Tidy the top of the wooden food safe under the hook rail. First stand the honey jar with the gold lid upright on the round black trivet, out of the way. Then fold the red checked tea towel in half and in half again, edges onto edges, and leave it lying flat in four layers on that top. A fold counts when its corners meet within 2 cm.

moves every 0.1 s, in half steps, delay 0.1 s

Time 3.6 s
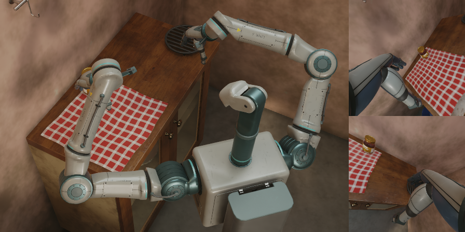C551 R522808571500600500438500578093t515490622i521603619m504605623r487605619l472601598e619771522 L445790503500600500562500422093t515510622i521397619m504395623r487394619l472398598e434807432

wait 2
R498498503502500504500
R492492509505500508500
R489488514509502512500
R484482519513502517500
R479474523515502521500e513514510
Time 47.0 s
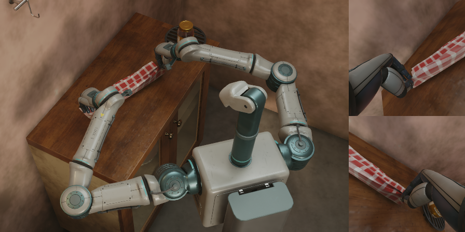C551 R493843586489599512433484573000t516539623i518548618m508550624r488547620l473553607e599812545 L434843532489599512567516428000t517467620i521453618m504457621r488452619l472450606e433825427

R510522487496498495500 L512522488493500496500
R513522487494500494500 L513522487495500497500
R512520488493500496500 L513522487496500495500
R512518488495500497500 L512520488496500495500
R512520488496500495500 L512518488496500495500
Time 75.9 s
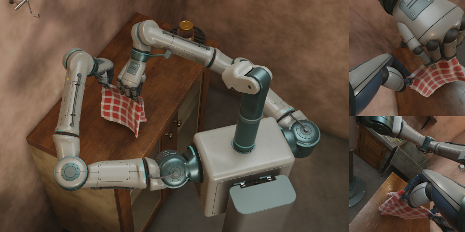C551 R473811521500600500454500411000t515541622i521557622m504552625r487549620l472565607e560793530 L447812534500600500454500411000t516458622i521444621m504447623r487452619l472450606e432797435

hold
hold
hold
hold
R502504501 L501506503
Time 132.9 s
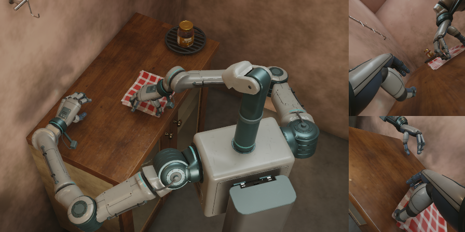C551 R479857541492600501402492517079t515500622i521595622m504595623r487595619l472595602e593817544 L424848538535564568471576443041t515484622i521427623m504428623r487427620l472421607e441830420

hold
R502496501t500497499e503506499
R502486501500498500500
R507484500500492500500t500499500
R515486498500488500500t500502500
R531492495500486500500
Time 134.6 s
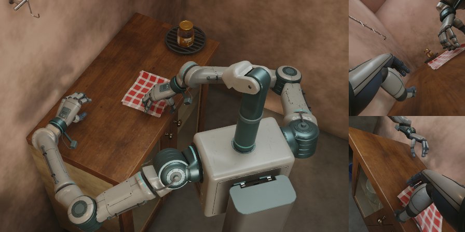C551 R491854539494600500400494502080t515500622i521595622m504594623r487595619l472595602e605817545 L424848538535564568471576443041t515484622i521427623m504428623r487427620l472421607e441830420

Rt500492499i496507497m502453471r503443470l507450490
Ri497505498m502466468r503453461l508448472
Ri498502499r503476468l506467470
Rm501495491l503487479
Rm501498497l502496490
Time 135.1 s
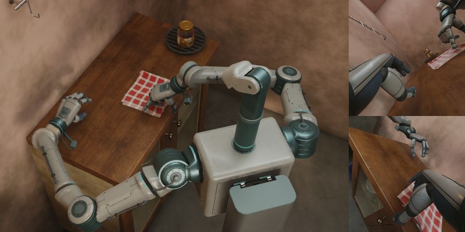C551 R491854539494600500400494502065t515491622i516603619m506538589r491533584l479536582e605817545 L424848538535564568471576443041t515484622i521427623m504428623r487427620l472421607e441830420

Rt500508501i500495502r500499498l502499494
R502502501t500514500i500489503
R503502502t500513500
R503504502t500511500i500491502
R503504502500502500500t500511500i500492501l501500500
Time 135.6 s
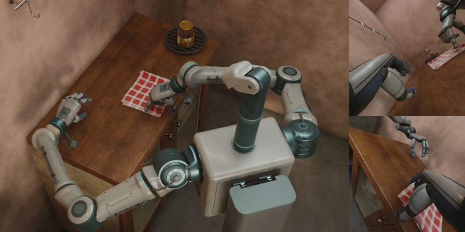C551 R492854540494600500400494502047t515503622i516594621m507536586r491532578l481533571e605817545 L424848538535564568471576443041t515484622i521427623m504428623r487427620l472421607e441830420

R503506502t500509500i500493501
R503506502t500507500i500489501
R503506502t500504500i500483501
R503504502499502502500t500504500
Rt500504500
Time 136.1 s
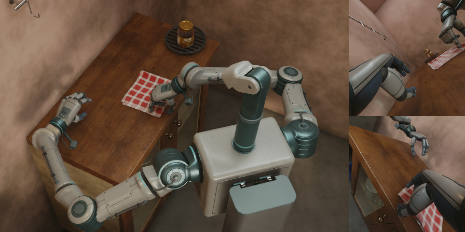C551 R492855540493600500400493503027t515515622i516578623m507536586r491531578l482532571e606817545 L424848538535564568471576443041t515484622i521427623m504428623r487427620l472421607e441830420

R500500500500500500500t500506500
Rt500507500
Rt500499500i500498500
Rt500502499i500493499m500500499r500499499l501500499
R500502500t499504500i499500500m499500500r500500499l501500500
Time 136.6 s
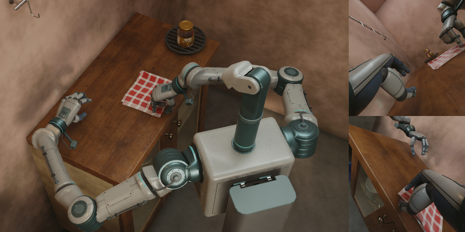C551 R493856540493600500400493504016t515522622i516570623m507536586r491531578l482532571e606818545 L424848538535564568471576443041t515484622i521427623m504428623r487427620l472421607e441830420

R500506500500498500500t500505500
R500508500500496500500m500500501
R502508501
R501508503499498497500
R499508502499496497500e496510500
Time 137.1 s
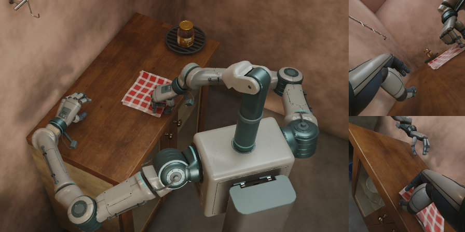C551 R493857541493600500400493502012t515525622i515569623m506536587r491531578l482532570e607818544 L424848538535564568471576443041t515484622i521427623m504428623r487427620l472421607e441830420

hold
R500504500500498500500
hold
hold
hold
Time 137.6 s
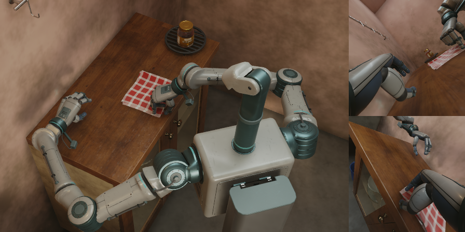C551 R493858541494600499400494499012t515526622i515569623m506536587r491532578l482532570e606820544 L424848538535564568471576443041t515484622i521427623m504428623r487427620l472421607e440830420

R502504501t500501500i500497500
R502504501501500498500t500505499i501492499m500500499
R502504501t501511497i502486498m500499496r500499496l501499497
R502504501499500497500t502517495i503482496m500498496l502499496
R503504502499500497500t501515496i502485496m500498496r500499496
Rt499493503i498512502m500501503r500501502l500501502
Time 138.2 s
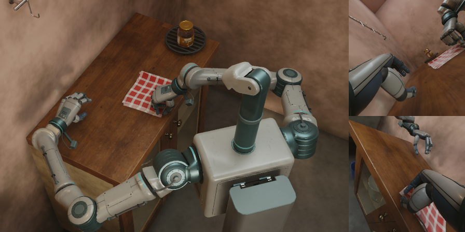C551 R493859541496600499400496499000t516538619i517554620m506535583r492531575l482531567e606819544 L424848538535564568471576443041t515484622i521427623m504428623r487427620l472421607e440830420

Rt498489504i497516503l500501502
Rt498487503i497517502l500501502
Rt499489503i499510501r500500501l500501502
Rt499490502i500501500
Ri501496500
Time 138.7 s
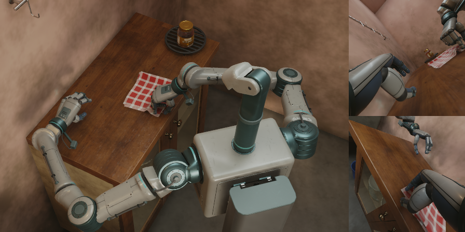C551 R493858541496600499400496499008t515531621i515571623m506536587r492532577l482532569e606819545 L424848538535564568471576443041t515484622i521427623m504428623r487427620l472421607e440830420

Ri500495500
Rt501500500
Rt502508498i501494499m500499498r500499498l501499499
Rt502512497i502491498m500498496r500499496l501499496
R500500500499500497500t501510498m500498496l502499496
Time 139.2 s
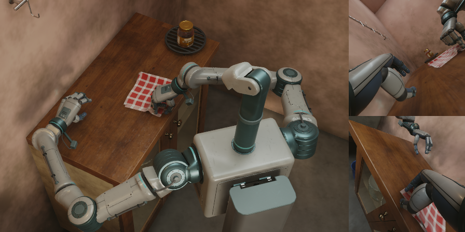C551 R494858541496600500400496499002t515532621i516564622m506536586r492531577l482532569e606819545 L424848538535564568471576443041t515484622i521427623m504428623r487427620l472421607e440830420

R498488499500500496500t501508498i501493499m500498496r500499496l502499496
R498480499500500493500t500506498i500494499m500498496r500499496l501500496
R498478499501500491500m500499496r500499496l501499496
R499480502500502493500t500506500i501495499m500499496r500499496l501499496
R501484505499506497500t500505500i500497499m500499496r500499496l501500496
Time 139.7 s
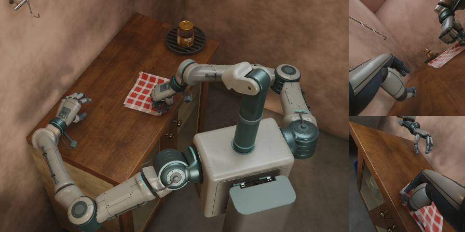C551 R494855541502600500400502499000t516541619i517556621m506533580r492530572l483531563e603815545 L424848538535564568471576443041t515484622i521427623m504428623r487427620l472421607e440830420

R506486513502510501500t500503501i500498500m500499496r500499496l500500498
R508488521501510503500m500500497r500500497l500501501e512500500
R509490524500510504500i500499500m500501500r500501500l500501503
R510494527501510503500t500502500m500501503r500501502l500501505
R510496530501508503500i500499500m500501504r499501503l500500505
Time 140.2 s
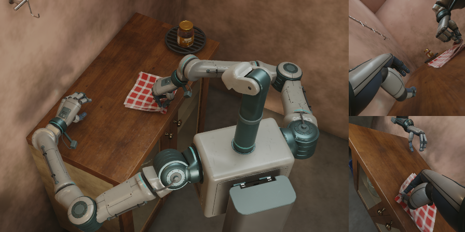C551 R495851545501600499400501507000t516541621i517556621m506533576r492529569l483531560e605813545 L424848538535564568471576443041t515484622i521427623m504428623r487427620l472421607e440830420

R511498528499506502500t500501500m500501504r499500503l500500505
R508498519500504500500i500499500m500501505r500500503l500501504
Rl500501504
Ri500501500m500501504r500501501
Rt499501500r500501501
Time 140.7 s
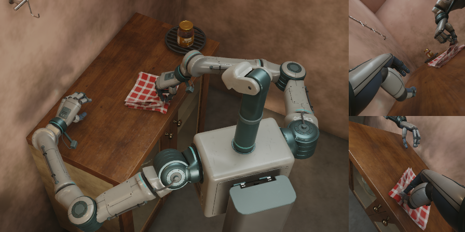C551 R497851550500600500401500512000t516541622i517557621m506534581r492530575l483532566e607812545 L424848538535564568471576443041t515484622i521427623m504428623r487427620l472421607e440830420

Rm500501503l500500502
R502500501m500501503
Ri500499500
hold
hold
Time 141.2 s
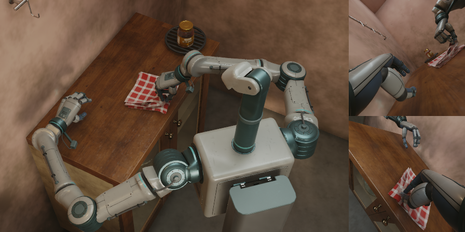C551 R497851551500600500401500512000t516541622i517557621m506535583r492531576l482531568e607812545 L424848538535564568471576443041t515484622i521427623m504428623r487427620l472421607e440830420

R500498504495500501500t499503499i500498499m500500502l500501501
R502496508492500502500t500508497i501493498m500500501l500501500
R504494512490500501500t501514494i502487496m500499497r500499496l501500497
R505492515487500502500t502517492i503483494m501498496
R504492516485500502500m501499496r500499496l502499496e498512499
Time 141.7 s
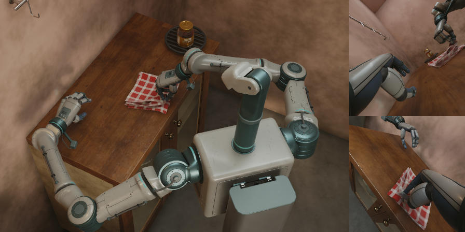C551 R498850552499600495401500512000t516542622i517556621m506535582r492531575l482532568e608813545 L424848538535564568471576443041t515484622i521427623m504428623r487427620l472421607e440830420

R504492516483500501500t502519492i503483494m500499496r500499496l501500496
R505490519483500501500m500499496r500499496l501500496
R505490522483500501500m500499496r500499496l501500496
R505492519483500501500m500499496r500499496l501500496
R505492519483500501500m500499496r500499496
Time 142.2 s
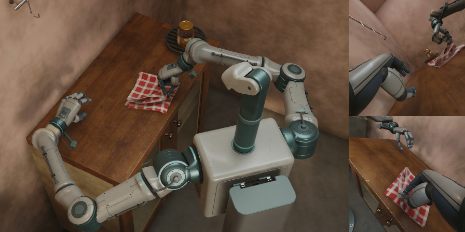C551 R499847556497598479401500512000t516542622i517555621m506534578r492529569l483531561e607814545 L424848538535564568471576443041t515484622i521427623m504428623r487427620l472421607e440830420

R505492519484500504500m500499496r500500496l500500498
R504490516484500504500t501519491i503483493m501499496r500500496
R505490515485500502500m501499496l500500499
R503492514486500501500m500499496
R502494513488500500500
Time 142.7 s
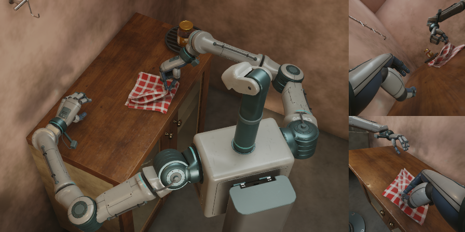C551 R500844560495593464401499512000t516542622i517555621m507533572r492529565l483531557e606815545 L424848538535564568471576443041t515484622i521427623m504428623r487427620l472421607e440830420

R503496511493500500500
R501498505496500500500
hold
hold
R500500500
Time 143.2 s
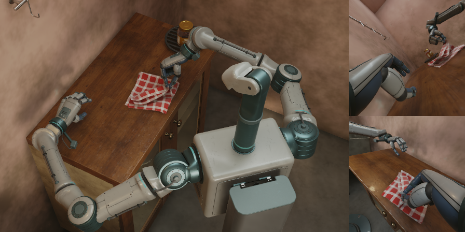C551 R500844562495590458401500512000t516542622i517555621m507533570r492529564l483531556e604815545 L424848538535564568471576443041t515484622i521427623m504428623r487427620l472421607e440830420

hold
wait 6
L505498499498496499500t500502500i500492500m500491500r500492500l500497499
L512496500494490499500t500514500i500481499m500482500r500483500l500486496
L517496499491488499500t500515500i500480499m500481500r500481500
L517494499491486499500t500512500m500486500r500486500l500490496
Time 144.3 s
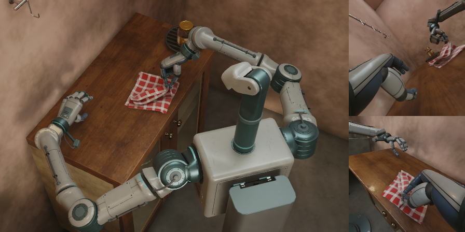C551 R500844562495590458401500512000t516542622i517555621m507533570r492529564l483531556e604815545 L426847538532566568474575439062t515491622i521414623m504415623r487415620l472412605e441830418

L517492499491484499500
L519494500490484501500r500497500l500498499
L520494498488482500500
L522494499489482498500
L522496499489480498500
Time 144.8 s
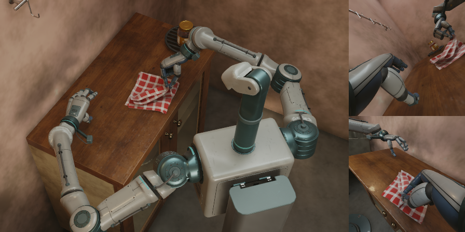C551 R500844562495590458401500512000t516542622i517555621m507533570r492529564l483531556e604815545 L430846537522573565485568429079t515499622i521405622m504405623r487405620l472405602e444827411

L521496501487480499500
L522496502486480501500
L522496502487478499500
L521496501488482500500
L516498500491486499500
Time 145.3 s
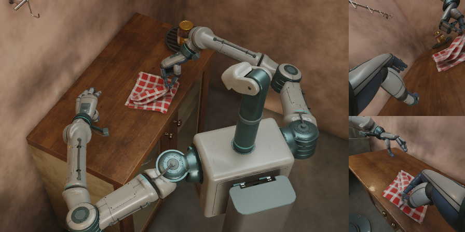C551 R500844562495590458401500512000t516542622i517555621m507533570r492529564l483531556e604815545 L436845537510580559501559419079t515499622i521405622m504405623r487405620l472405602e443815406

L510498499491486499500e494434506
Re499506497 L515500502491488499500
R500500500 L521500503493490500500e497464510
L517500503494490499500e499494502
L511496502494488499500
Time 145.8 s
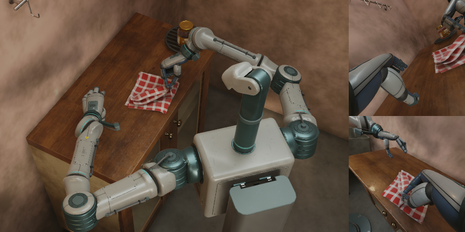C551 R501844562495590458401500512000t516542622i517555621m507533570r492529564l483531556e604816545 L440845538504584553510553416079t515499622i521405622m504405623r487405620l472405602e442800407

L511496502491484499500
L517500503487480499500
L522498506485476498500
L525498508484474500500
L525498508485474498500
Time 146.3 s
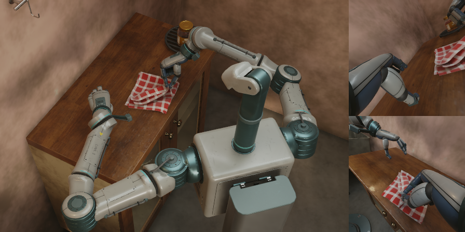C551 R500843562495590458401500512000t516542622i517555621m507533570r492529564l483531556e604816545 L444844538497590544526543414079t515499622i521405622m504405623r487405620l472405602e441805409

L524498507487474495500
L524500507488474493500
L521500508489474491500
L521502508493474489500
L523504509493474489500
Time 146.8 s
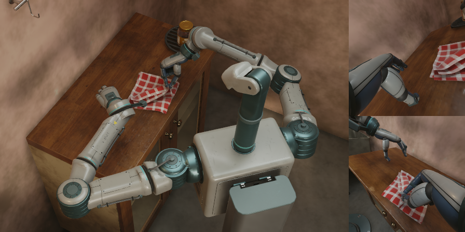C551 R500843562495591458401500512000t516542622i517555621m507533570r492529564l483531556e604816545 L451844540493594533549531419079t515499622i521405622m504405623r487405620l472405602e436805420

L523504509491474488500
R500500500499500502500 L521504508491474488500
L519504507491476488500
L519506507493476489500
L518508509493476489500
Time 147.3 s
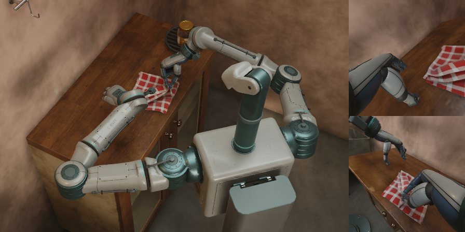C551 R500843562494590457401500512000t516542622i517555621m507533570r492529564l483531556e604816545 L456845542498597525570519432079t515499622i521405622m504405623r487405620l472405602e432804434

L518508509493476489500
L516508508493478489500
L517508506493478489500
L517508506492478490500
L515508507493480491500
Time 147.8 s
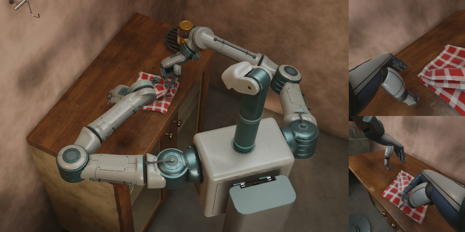C551 R500843562494590457401500512000t516542622i517555621m507533570r492529564l483531556e604816545 L462848544504598518586505450079t515499622i521405622m504405623r487405620l472405602e431803450

L515508507495482490500
L513508505495482490500
L511506504495484492500
L513506505495486492500
L511506504494486494500
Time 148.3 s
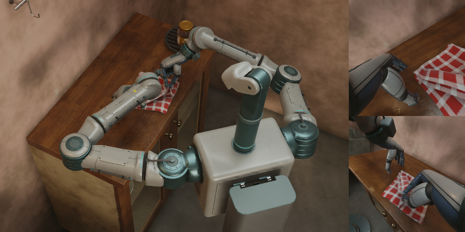C551 R500843562494590457401500512000t516542622i517555621m507533570r492529564l483531556e604816545 L466850545510598515593496463079t515499622i521405622m504405623r487405620l472405602e432802457

L510506503494486494500e504502524
L507506504496488495500
L505504503
hold
hold
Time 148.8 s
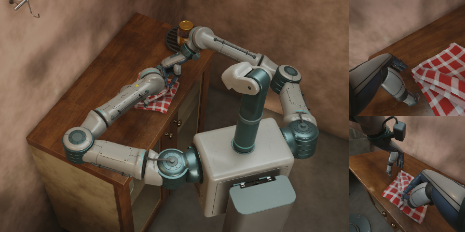C551 R500843562494590457401500512000t516542622i517555621m507533570r492529564l483531556e604816545 L468851546512599512596492473079t515499622i521405622m504405623r487405620l472405602e433801463

Lt499503500i500499500m500502500r500496500l500497499
Lt498509500m500508500r500493499
Lt498509500m500508500r500492498l499497498
Lt499508499m500508500r500492498l499497498
Lt499506499m500507500
Lm500507500r500496499l499497498
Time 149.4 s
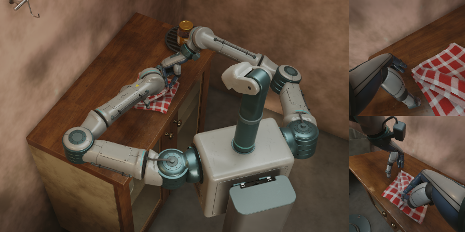C551 R500843562494590457401500512000t516542622i517555621m507533570r492529564l483531556e604816545 L468851546512599512596492472085t514509622i521405621m504413623r487396618l472402600e433801463

Lm500506500r500496499l499497498
Lt500501499m500506500l499497498
Lm500506500r499497499l499496497
Lm500506500r499497499l499496497
Lr500497499l500498499
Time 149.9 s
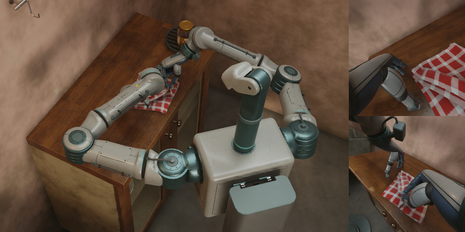C551 R500843562494590457401500512000t516542622i517555621m507533570r492529564l483531556e604816545 L468851546512599512596492472083t513513621i521405621m504424623r487390617l470397597e433801463

Lr500497499l500500501
Lr500497499l500500501
L501500503498500499500r500497499l499498498
L501502505497500498500
L504502509494500499500r500499499
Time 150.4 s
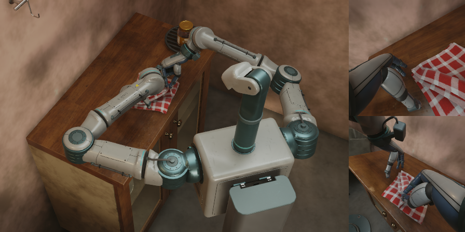C551 R500843562494590457401500512000t516542622i517555621m507533570r492529564l483531556e604816545 L468851546512599512596491472082t513513621i521405621m504427623r486385615l470394596e434801463

L505504510493500500500r500497498
L504504509493500500500r500499499
L502506508493500500500
L502508508491500499500r500501501
L503510507491500499500
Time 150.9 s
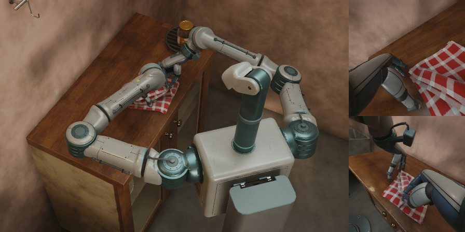C551 R500843562494590457401500512000t516542622i517555621m507533570r492529564l483531556e604816545 L469852548513599506596489473082t513513621i521405621m504427623r486383614l469392595e435800468

L503510507490500501500
L503510507492500502500r500499499
L502512504493500500500r500498499
L501514503r500499499
L501514503r500501501
